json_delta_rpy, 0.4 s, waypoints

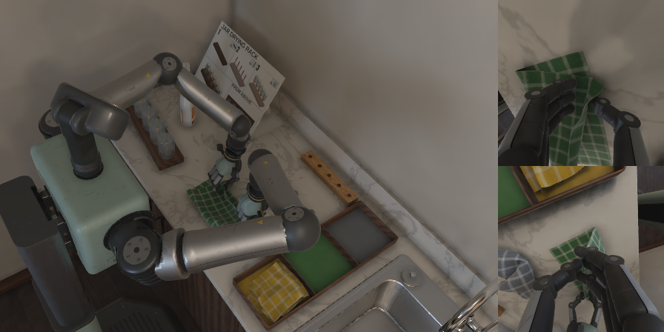R 462 -135 1030, -5 8 -100, -96 25 7, 0, tips 0 -7 146, 23 -1 145, 0 8 149, -23 -3 145. L 510 90 929, -25 2 -97, 94 -24 -25, 18, tips 0 19 145, 23 -15 147, 0 -16 147, -23 -16 147. Base. Camera -118 -777 2320, 42 49 -76, 81 -58 8

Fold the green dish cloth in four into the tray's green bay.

{"right": {"position": {"x": -0.2, "y": -0.6, "z": 0.0}, "rotation": {"roll": 0.0, "pitch": 0.2, "yaw": 0.1}, "grip": 0.01, "thumb": {"thumb_x": 0.0, "thumb_y": 9.0, "thumb_z": -4.1}, "index": {"index_x": 0.0, "index_y": 0.3, "index_z": -0.3}, "middle": {"middle_x": 0.0, "middle_y": -11.6, "middle_z": -4.3}, "ring": {"ring_x": 0.0, "ring_y": -0.3, "ring_z": -0.2}}, "left": {"position": {"x": -0.1, "y": 0.0, "z": 0.0}, "grip": 0.03, "thumb": {"thumb_x": 0.0, "thumb_y": -8.0, "thumb_z": 0.6}, "index": {"index_x": 0.0, "index_y": 9.4, "index_z": 0.0}, "middle": {"middle_x": 0.0, "middle_y": 7.8, "middle_z": 0.0}, "ring": {"ring_x": 0.0, "ring_y": 7.8, "ring_z": 0.0}}, "base": {"forward": -0.1, "left": -0.3, "turn_left": 0.0}}
